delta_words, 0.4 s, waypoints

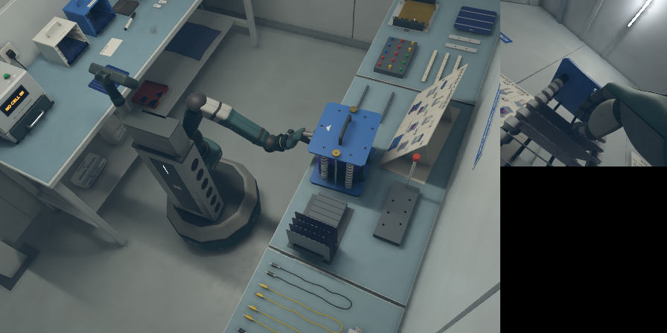R 61 1421 957, 92 14 -37, 13 -99 -5, 10, tips 15 34 124, 24 59 125, 7 59 125. Base. Camera 1564, -14 85 52, 99 16 0

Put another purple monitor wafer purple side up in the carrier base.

R left 6 up 1 away 2 tipaway 0 open 1t500501501i500499500m500500500 B500500500
